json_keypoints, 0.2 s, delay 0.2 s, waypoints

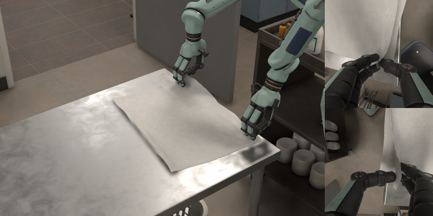R 682 -436 22, 0 -1 -100, 71 70 -1, 9, tips 0 27 147, 15 58 177, -15 59 178. L 425 -71 34, 28 27 -92, -65 -65 -39, 0, tips 0 10 175, 15 -8 176, -15 -7 176. Camera 483 1478 1191, 14 -81 -57, -99 -17 0
{"right": {"points": [681.4, -434.8, 142.5, 671.4, -446.4, 22.6, 692.1, -426.0, 22.4], "thumb": [0.0, 26.8, 146.6], "index": [15.2, 58.4, 177.5], "middle": [-15.2, 58.5, 177.8]}, "left": {"points": [391.3, -103.4, 144.3, 418.2, -77.3, 29.9, 431.3, -64.3, 37.7], "thumb": [0.0, 9.5, 175.3], "index": [15.2, -8.1, 176.1], "middle": [-15.2, -7.0, 175.8]}}

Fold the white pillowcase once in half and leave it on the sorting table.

{"right": {"points": [682.3, -434.5, 135.2, 669.5, -446.7, 15.6, 691.6, -425.0, 15.0], "thumb": [0.0, 29.0, 141.8], "index": [15.2, 64.0, 179.2], "middle": [-15.2, 63.5, 179.8]}, "left": {"points": [392.1, -103.2, 144.1, 418.9, -77.1, 29.7, 432.0, -64.1, 37.5], "thumb": [0.0, 7.3, 174.7], "index": [15.2, -6.0, 175.3], "middle": [-15.2, -5.8, 175.4]}}
